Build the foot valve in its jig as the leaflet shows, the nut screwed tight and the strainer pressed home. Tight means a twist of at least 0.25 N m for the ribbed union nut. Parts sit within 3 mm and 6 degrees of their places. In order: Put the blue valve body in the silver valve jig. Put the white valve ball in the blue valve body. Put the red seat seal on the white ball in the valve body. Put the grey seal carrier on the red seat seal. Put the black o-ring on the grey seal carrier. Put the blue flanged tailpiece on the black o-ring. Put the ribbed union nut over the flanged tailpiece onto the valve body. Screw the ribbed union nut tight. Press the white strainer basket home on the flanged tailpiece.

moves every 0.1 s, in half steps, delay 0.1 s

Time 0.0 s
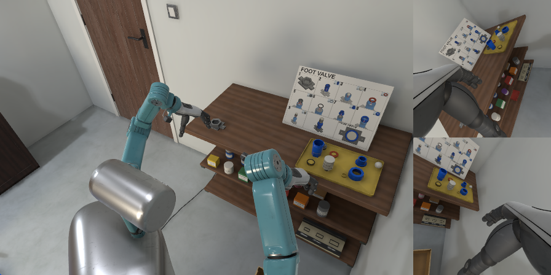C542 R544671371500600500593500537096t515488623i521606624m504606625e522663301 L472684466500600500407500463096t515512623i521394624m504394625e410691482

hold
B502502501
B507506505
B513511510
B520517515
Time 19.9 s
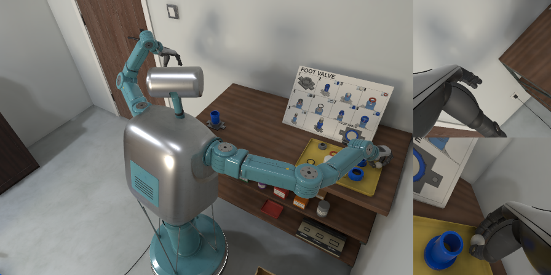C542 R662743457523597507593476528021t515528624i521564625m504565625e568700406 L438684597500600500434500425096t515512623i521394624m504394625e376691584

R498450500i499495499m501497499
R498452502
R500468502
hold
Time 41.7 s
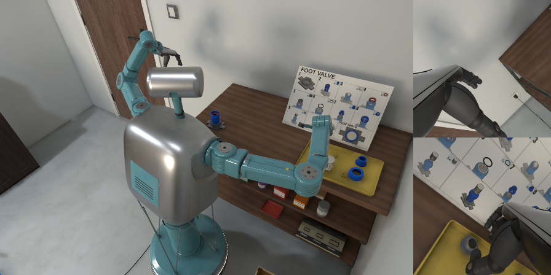C542 R615738492504600504568495573031t516515607i516578608m506543574e568698406 L438684597500600500434500425096t515512623i521394624m504394625e376691584

hold
hold
R500506500t500505499i500495499
R500514500
R500522500i501495500
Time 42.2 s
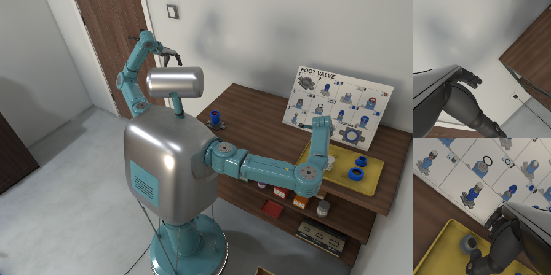C542 R615739492504600504568494573029t516516607i516577608m506543574e568698405 L438684597500600500434500425096t515512623i521394624m504394625e376691584

R500524502t500501500i500499500
R500528500t500502499i500497499m500500497
R500530500t501500500i500499500m500501500e500498498
R500520500i500498500m500500499
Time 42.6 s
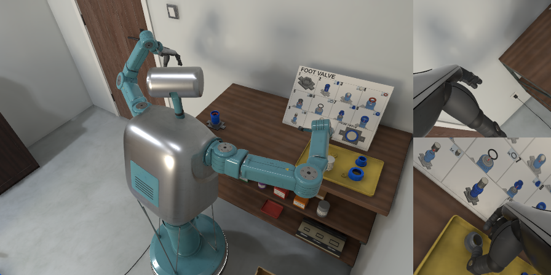C542 R615744492504600504568494573023t516520606i517573607m506543574e568699405 L438684597500600500434500425096t515512623i521394624m504394625e376691584

Rt500500501i500500501m500500502
Rt500501500
Rt500501500m500500501
Rt500503500i500497500
Rt501505500i501495500
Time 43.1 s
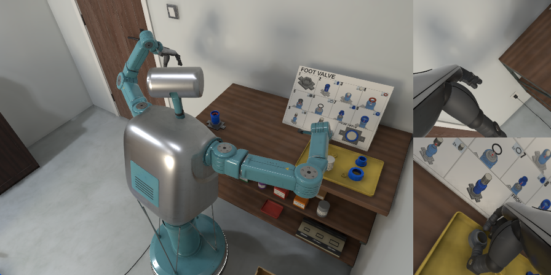C542 R615747492504600504568494573021t517522606i517572608m506544574e568699405 L438684597500600500434500425096t515512623i521394624m504394625e376691584

Ri501495500
Ri501495500
Rt500502500i500495500
Rt500502500i500495500
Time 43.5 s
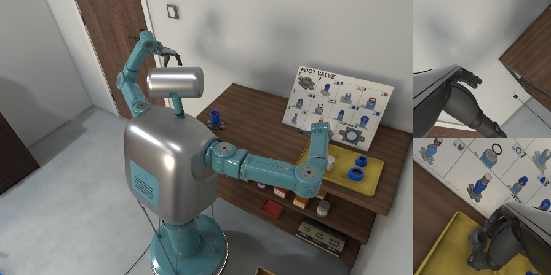C542 R615746492504600504568494573013t518526606i518566608m506544574e568699405 L438684597500600500434500425096t515512623i521394624m504394625e376691584

Rt500498500i500499500
Rt500500499i501498498m500500499
R500498500t500502499i501497498m500500497
R500482500
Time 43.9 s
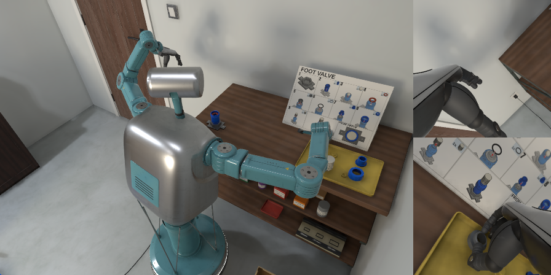C542 R615746492504600504568494573013t517526606i518564607m506543574e568699405 L438684597500600500434500425096t515512623i521394624m504394625e376691584

R500464502t500504499i500497499m500500497
R500450502t500504499i500495499m500500497
R500448502t500504498m500500497
R500464500m500500497
